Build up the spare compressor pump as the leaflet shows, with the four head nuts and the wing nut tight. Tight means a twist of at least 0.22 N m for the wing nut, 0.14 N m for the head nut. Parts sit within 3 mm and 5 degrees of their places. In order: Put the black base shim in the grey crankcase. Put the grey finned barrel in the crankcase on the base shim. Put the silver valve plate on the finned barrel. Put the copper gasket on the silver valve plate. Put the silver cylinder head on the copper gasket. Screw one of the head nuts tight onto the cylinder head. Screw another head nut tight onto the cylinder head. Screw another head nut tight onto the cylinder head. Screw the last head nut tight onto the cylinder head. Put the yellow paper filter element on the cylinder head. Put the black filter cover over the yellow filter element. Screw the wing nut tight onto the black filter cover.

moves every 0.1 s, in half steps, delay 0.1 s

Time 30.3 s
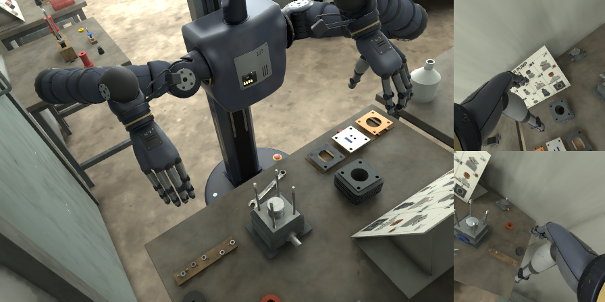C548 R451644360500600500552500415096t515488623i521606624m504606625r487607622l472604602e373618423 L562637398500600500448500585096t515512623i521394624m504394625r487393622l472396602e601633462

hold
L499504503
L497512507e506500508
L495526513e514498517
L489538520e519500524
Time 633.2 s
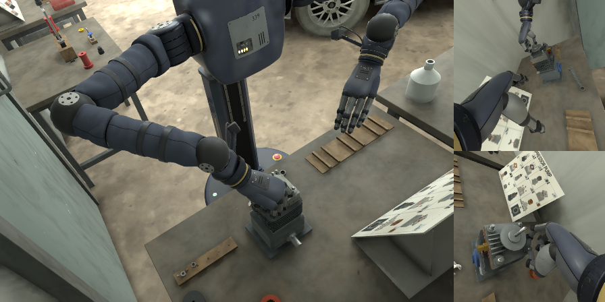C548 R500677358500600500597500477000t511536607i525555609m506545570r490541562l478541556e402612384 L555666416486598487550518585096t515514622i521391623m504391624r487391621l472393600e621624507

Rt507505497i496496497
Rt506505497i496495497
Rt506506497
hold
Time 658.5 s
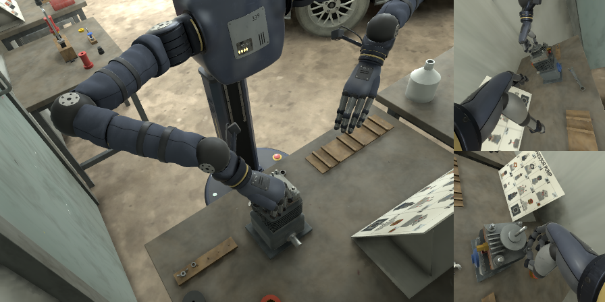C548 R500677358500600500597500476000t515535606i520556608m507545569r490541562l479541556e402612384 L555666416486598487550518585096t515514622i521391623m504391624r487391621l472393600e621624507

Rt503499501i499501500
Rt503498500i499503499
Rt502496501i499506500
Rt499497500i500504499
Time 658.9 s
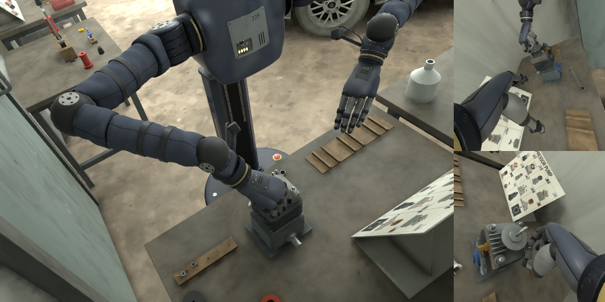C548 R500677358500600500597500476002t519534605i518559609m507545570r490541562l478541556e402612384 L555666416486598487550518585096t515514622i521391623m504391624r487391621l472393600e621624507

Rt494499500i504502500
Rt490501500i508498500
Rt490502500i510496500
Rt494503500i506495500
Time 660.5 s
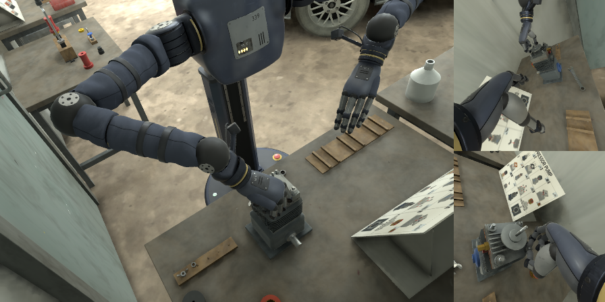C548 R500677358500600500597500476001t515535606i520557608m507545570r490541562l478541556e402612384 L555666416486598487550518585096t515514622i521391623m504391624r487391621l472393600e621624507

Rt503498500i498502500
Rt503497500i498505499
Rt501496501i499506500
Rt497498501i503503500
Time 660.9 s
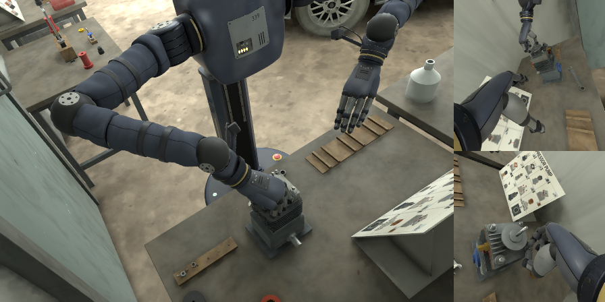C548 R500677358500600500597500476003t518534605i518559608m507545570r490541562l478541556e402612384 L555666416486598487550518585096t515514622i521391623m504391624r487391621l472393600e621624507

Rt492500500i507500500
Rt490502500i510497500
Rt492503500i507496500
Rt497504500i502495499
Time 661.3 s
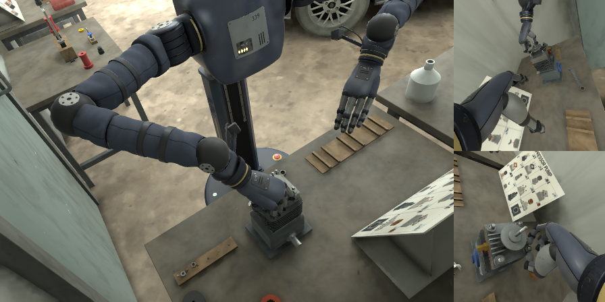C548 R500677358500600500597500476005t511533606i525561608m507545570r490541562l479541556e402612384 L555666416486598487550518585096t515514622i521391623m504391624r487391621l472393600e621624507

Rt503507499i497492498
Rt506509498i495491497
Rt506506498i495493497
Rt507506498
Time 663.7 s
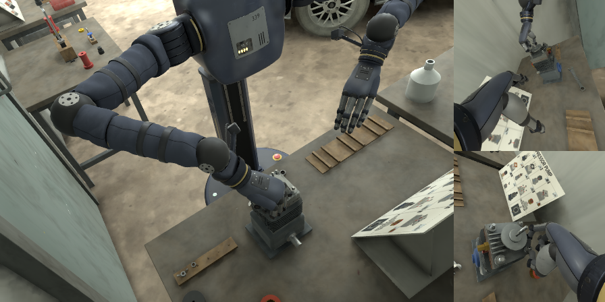C548 R500677358500600500597500476000t509538605i526554607m507545570r490541562l478541556e402612384 L555666416486598487550518585096t515514622i521391623m504391624r487391621l472393600e621624507

Rt507504498
Ri496496497
Rt508505498
Ri497495497
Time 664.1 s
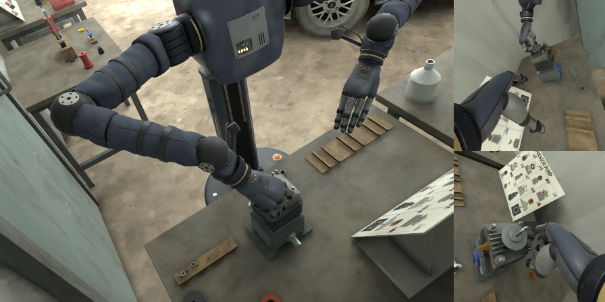C548 R500677358500600500597500476000t512537605i523555608m507545570r490541562l478541556e402612384 L555666416486598487550518585096t515514622i521391623m504391624r487391621l472393600e621624507

Rt507506497
hold
Rt506507497
Rt504498500i499502499
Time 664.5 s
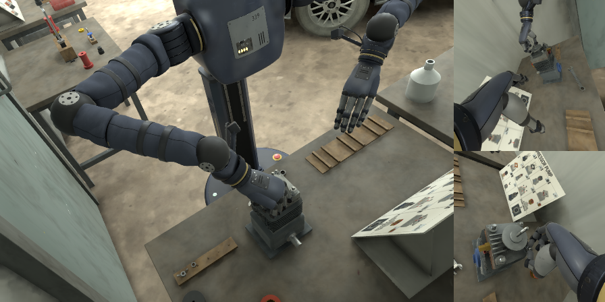C548 R500677358500600500597500477001t515535605i519557609m507545570r490541562l478541556e402612384 L555666416486598487550518585096t515514622i521391623m504391624r487391621l472393600e621624507

Rt505497500i499505499
Rt503497501
Rt497498501i503503500
Rt491500500i507499500
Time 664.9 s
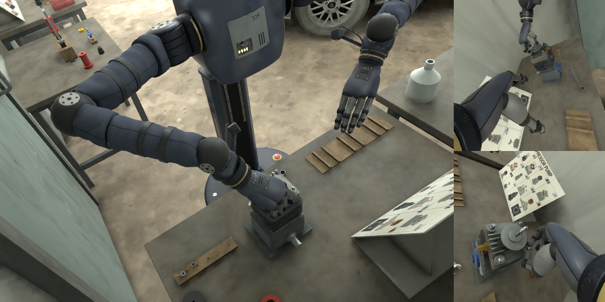C548 R500677358500600500597500477005t519533605i518562608m507545570r490541562l479541556e402612384 L555666416486598487550518585096t515514622i521391623m504391624r487391621l472393600e621624507

Rt489502500i509497500
Rt492503500i506496500
Rt498504500i501494499
Rt504507499i497492498
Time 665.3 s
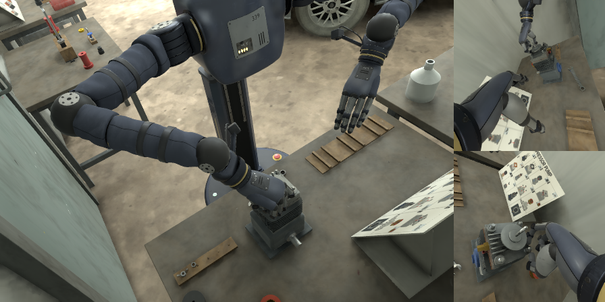C548 R500677358500600500597500476003t508534606i527559608m507545570r490541562l479541556e402612384 L555666416486598487550518585096t515514622i521391623m504391624r487391621l472393600e621624507

Rt506509498i495491497
Rt507506498
hold
Rt507506497i496494496
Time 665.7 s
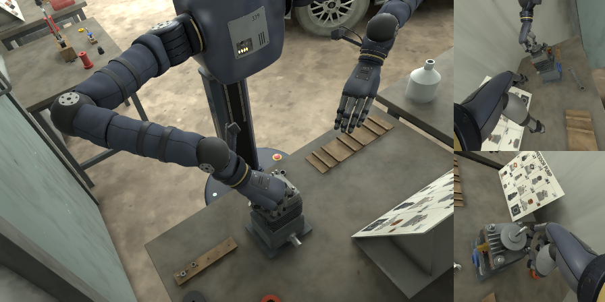C548 R500677358500600500597500476000t509537607i526556609m507545570r490541562l479541556e402612384 L555666416486598487550518585096t515514622i521391623m504391624r487391621l472393600e621624507

hold
Rt507506496i496494495
Rt508506496
Ri497493496
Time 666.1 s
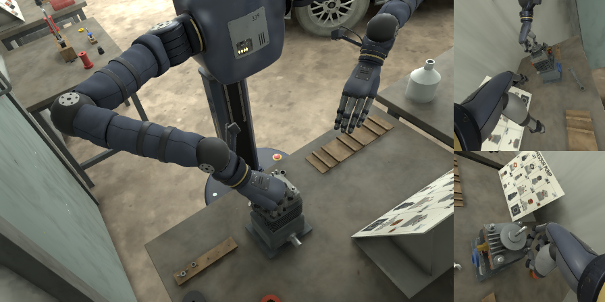C548 R500677357500600500597500476000t512536607i523557609m507545570r490541562l479541556e402612384 L555666416486598487550518585096t515514622i521391623m504391624r487391621l472393600e621624507

Rt506507496
hold
Rt501499500i499502500
Rt501496501i499505500
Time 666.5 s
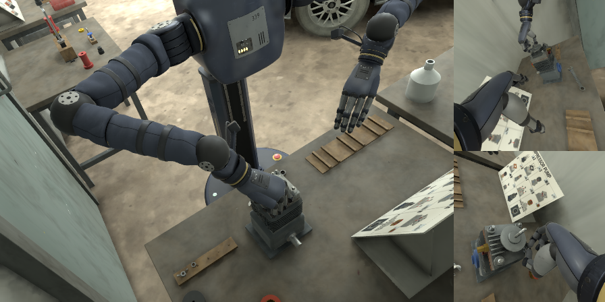C548 R500676358501600500597499476000t519536605i519557608m507545570r490541562l478541556e402612384 L555666416486598487550518585096t515514622i521391623m504391624r487391621l472393600e621624507

Rt500496501i499506500
Rt497496502i501505501
Rt493497502i505503500
Rt489498502i508499500
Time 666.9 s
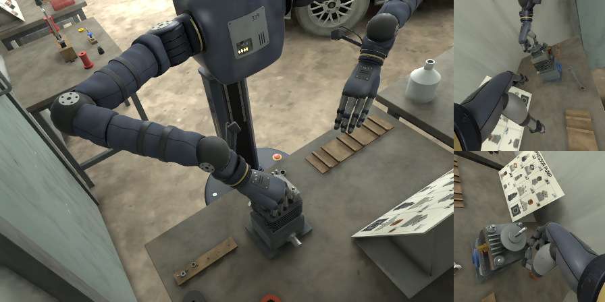C548 R500677358500600500597500476003t519535603i519561608m507545570r490541562l478541556e402612384 L555666416486598487550518585096t515514622i521391623m504391624r487391621l472393600e621624507

Rt489499502i508496500
Rt494501502i504495500
Rt500504501i498493498
Rt504506501i495491497
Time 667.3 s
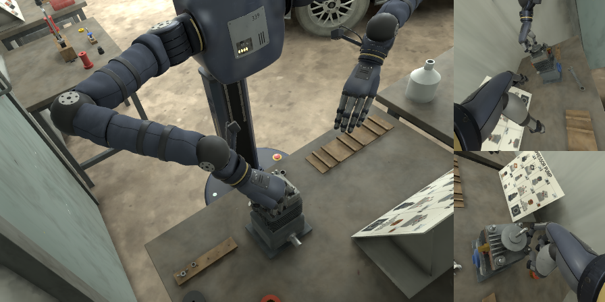C548 R500677358500600500597500476000t509536603i528558608m507545570r490541562l479541556e402612384 L555666416486598487550518585096t515514622i521391623m504391624r487391621l472393600e621624507

Rt505505501i495493497
hold
Rt506503500
Rt507503499
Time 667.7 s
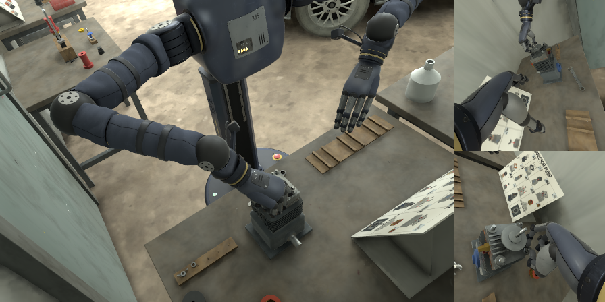C548 R500676358501600500597500476000t510539604i525556608m507545570r490541562l478541556e402612385 L555666416486598487550518585096t515514622i521391623m504391624r487391621l472393600e621624507

Ri496494496
Rt508504499
Ri496494496
Rt507505498
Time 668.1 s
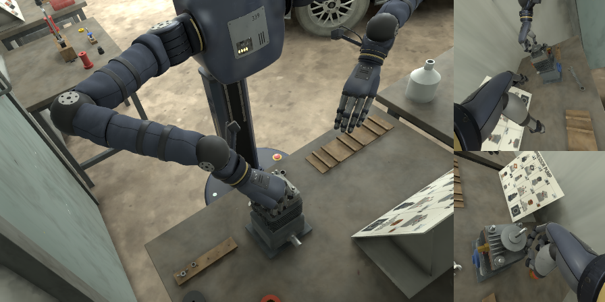C548 R500676358501600500597499477000t513537604i522557609m507545570r490541562l478541556e402612384 L555666416486598487550518585096t515514622i521391623m504391624r487391621l472393600e621624507

R499508498
Rt503497501i499500499
Rt502496501i499503499
Rt502495502i499505500
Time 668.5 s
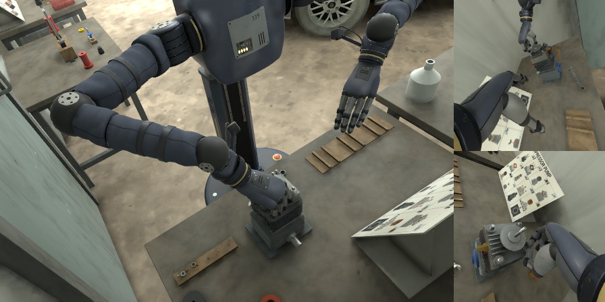C548 R500676358501600500597499476000t517536604i519558608m507545570r490541562l478541556e402612384 L555666416486598487550518585096t515514622i521391623m504391624r487391621l472393600e621624507

Rt500496502i500505500
Rt496497502i504503500
Rt492498502i508500500
Rt490500502i509497500
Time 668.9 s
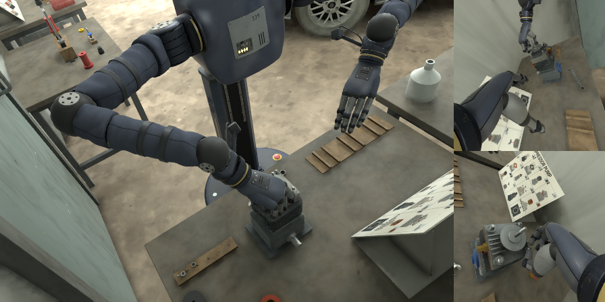C548 R500677358500600500597500476004t517534603i520562608m507545570r490541562l478541556e402612384 L555666416486598487550518585096t515514622i521391623m504391624r487391621l472393600e621624507

Ri505496500
Rt498503502i500494499
Rt503505501i496491498
Rt505507500i495491497
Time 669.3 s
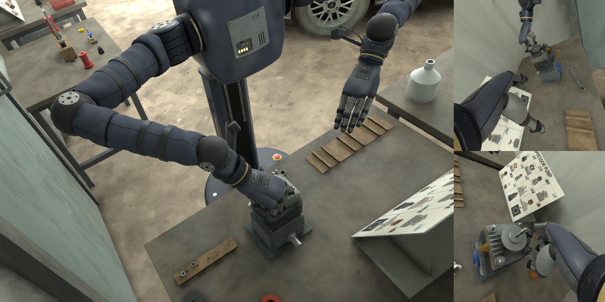C548 R500677358500600500597500476000t509537603i528557608m507545570r490541562l479541556e402612384 L555666416486598487550518585096t515514622i521391623m504391624r487391621l472393600e621624507

Rt505504500
Ri496495497
Rt506503499i495495496
hold
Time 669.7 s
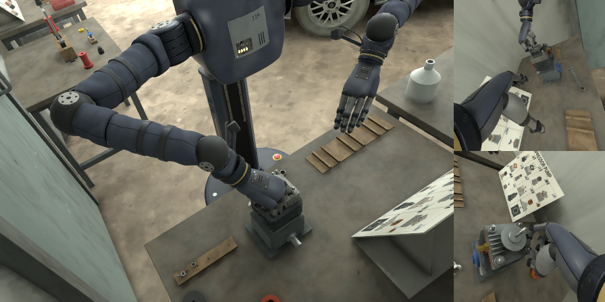C548 R500676358501600500597499476000t510539604i526554608m507545570r490541562l478541556e402612385 L555666416486598487550518585096t515514622i521391623m504391624r487391621l472393600e621624507

Rt508504499i496495496
Ri497494496
Rt507505499i497494496
hold
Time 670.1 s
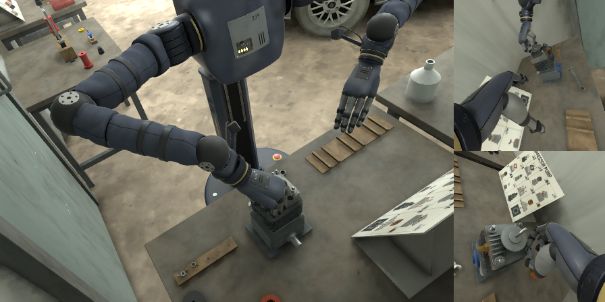C548 R500676358501600500597499477000t514537604i521557609m507545570r490541562l478541556e402612384 L555666416486598487550518585096t515514622i521391623m504391624r487391621l472393600e621624507

Rt505505498
Rt502497501i499502499
Rt503496501i499505499
Rt501495502i499505500
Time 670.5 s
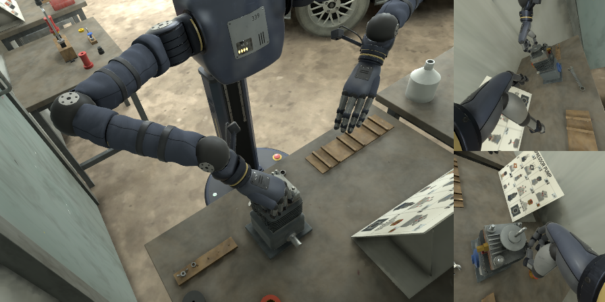C548 R500677358501600500597499477000t517536604i519557608m507545570r490541562l478541556e402612384 L555666416486598487550518585096t515514622i521391623m504391624r487391621l472393600e621624507

Rt498496502i502504500
Rt493498502i506502500
Rt490499502i509498500
Rt491500502i507496500
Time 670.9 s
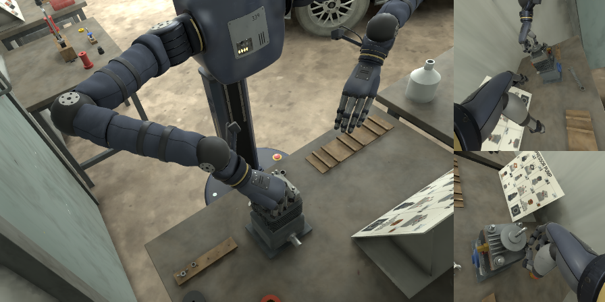C548 R500677358500600500597500476004t516534603i521562608m507545570r490541562l478541556e402612384 L555666416486598487550518585096t515514622i521391623m504391624r487391621l472393600e621624507

Rt495502502i502495500
Rt501505501i497493498
Rt504507500i495491497
Rt506504501
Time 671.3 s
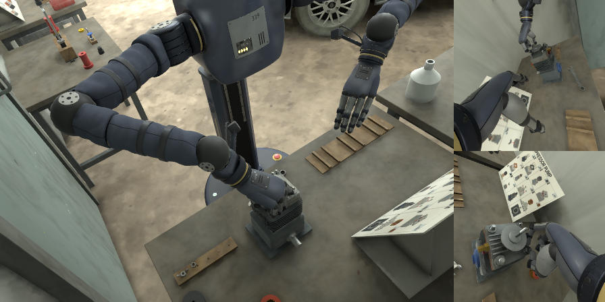C548 R500677358500600500597500476000t509538604i527556607m507545570r490541562l479541556e402612384 L555666416486598487550518585096t515514622i521391623m504391624r487391621l472393600e621624507

hold
Rt506503499i496495496
Rt507503499
Ri495495496
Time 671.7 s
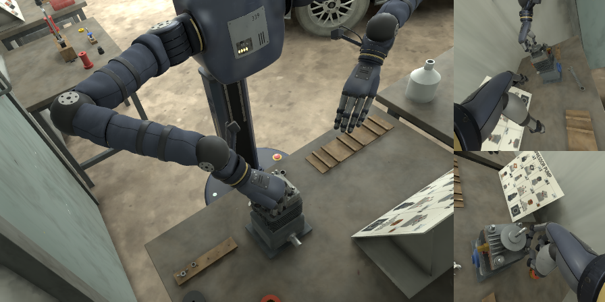C548 R500676358501600500597499476000t510539604i526555608m507545570r490541562l478541556e402612384 L555666416486598487550518585096t515514622i521391623m504391624r487391621l472393600e621624507

Rt508504498
Ri497494496
Rt507505498i498493496
Rt507505498
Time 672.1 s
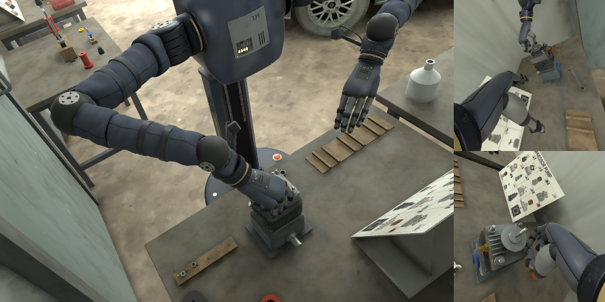C548 R500677358501600500597500477000t514537604i521557608m507545570r490541562l478541556e402612384 L555666416486598487550518585096t515514622i521391623m504391624r487391621l472393600e621624507

Rt505497502i499500500
Ri499503500
Rt503496502i499505500
Rt500496502i501504500
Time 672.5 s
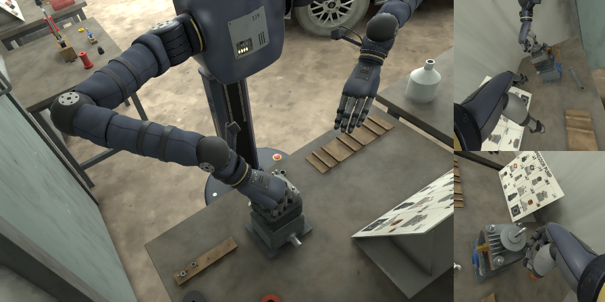C548 R500677358501600500597499477001t518535604i519558608m507545570r490541562l478541556e402612384 L555666416486598487550518585096t515514622i521391623m504391624r487391621l472393600e621624507

Rt495497502i505503500
R498504501t490498502i508499500
Rt489499502i508497500
Rt493501502i504495500
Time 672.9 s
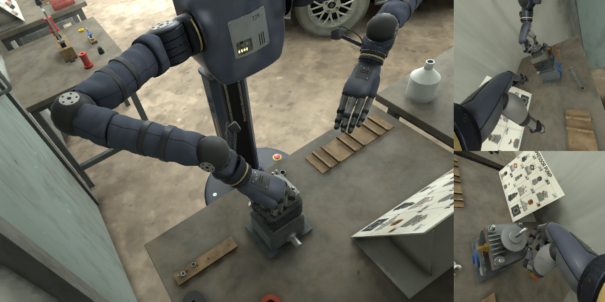C548 R500677358500600500597500477003t514535604i524562608m507545570r490541562l478541556e402612384 L555666416486598487550518585096t515514622i521391623m504391624r487391621l472393600e621624507

Rt500503501i499494498
Rt504506500i495491497
Rt505507500i495492497
Rt505504500
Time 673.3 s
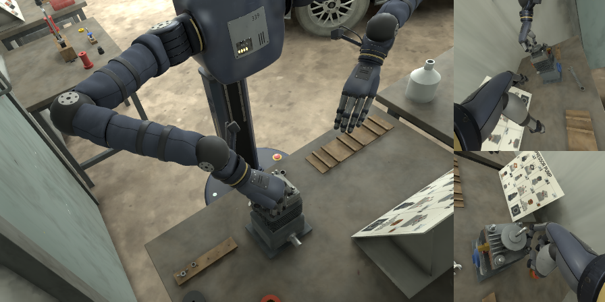C548 R500677358501600500597499476000t510539604i526555607m507545570r490541562l478541556e402612385 L555666416486598487550518585096t515514622i521391623m504391624r487391621l472393600e621624507

Ri497495497
Rt506503499
Rt507503499i496495496
Rt508503498
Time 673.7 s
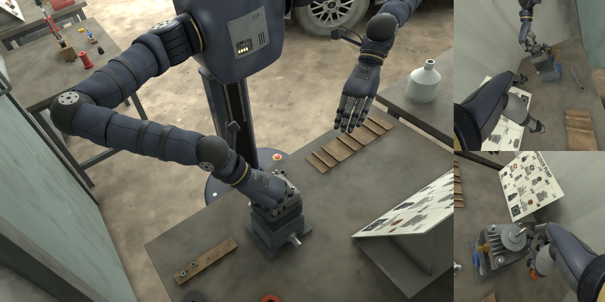C548 R500676358501600500597499477000t510539604i525556609m507545570r490541562l478541556e402612384 L555666416486598487550518585096t515514622i521391623m504391624r487391621l472393600e621624507

R499506498t508504498i496494496
Rt509504498
hold
hold
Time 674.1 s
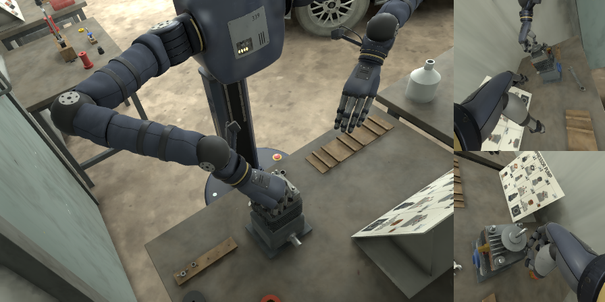C548 R500676358500600500597500477000t515536604i519558609m507545570r490541562l478541556e402612384 L555666416486598487550518585096t515514622i521391623m504391624r487391621l472393600e621624507

Rt503497501i499502499
Rt503496501i499505499
Rt501496502
Rt497497502i503504500
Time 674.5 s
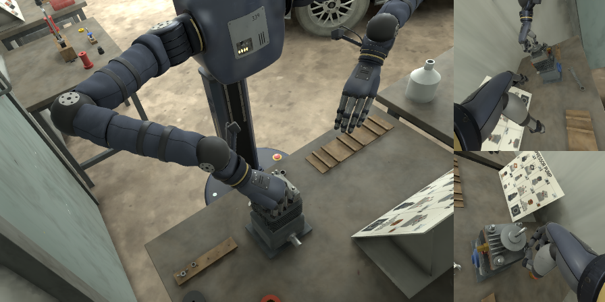C548 R500677358500600500597500477002t518535604i519559607m507545570r490541562l478541556e402612384 L555666416486598487550518585096t515514622i521391623m504391624r487391621l472393600e621624507

Rt492498502i507501501
Rt489499502i509498501
Rt491500502i506496500
Rt497502501i501494499
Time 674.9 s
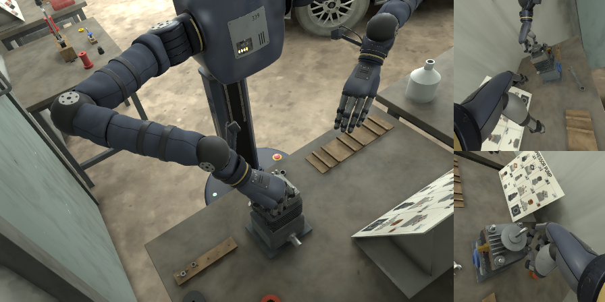C548 R500677358500600500597500476002t510535604i527560608m507545570r490541562l479541556e402612384 L555666416486598487550518585096t515514622i521391623m504391624r487391621l472393600e621624507

Rt502505500i496492497
R499504498t505507500i495491497
Rt505505500
Rt505504500
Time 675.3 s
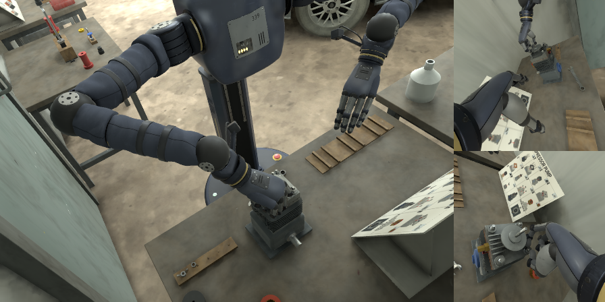C548 R500676358501600500597500476000t510539604i526555608m507545570r490541562l478541556e402612384 L555666416486598487550518585096t515514622i521391623m504391624r487391621l472393600e621624507

Rt506503499i496495496
hold
Rt507503498i496495496
Rt508504498i497494496
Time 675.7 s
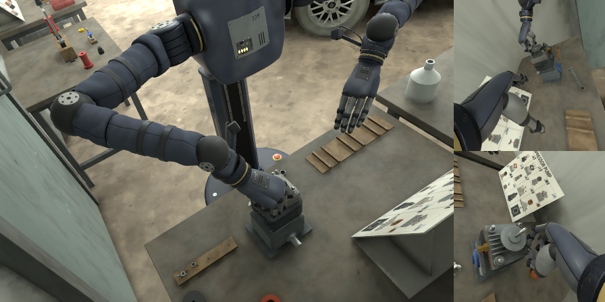C548 R500676358501600500597499477000t511538604i523556608m507545570r490541562l478541556e402612384 L555666416486598487550518585096t515514622i521391623m504391624r487391621l472393600e621624507

Rt509504498i497494496
hold
hold
Rt503497501i498501499
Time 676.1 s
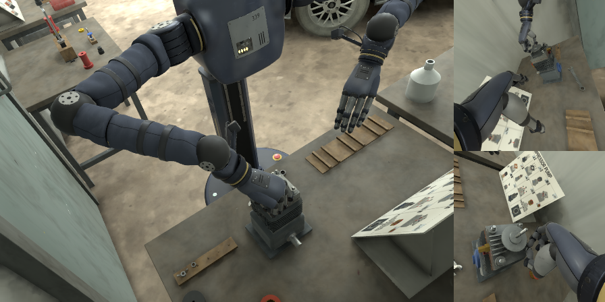C548 R500676358500600500597500477000t516536604i520558609m507545570r490541562l478541556e402612384 L555666416486598487550518585096t515514622i521391623m504391624r487391621l472393600e621624507

Rt503496501i498504499
Rt502496501i499505499
R499502498t498497502i501504500
Rt493498502i505502501
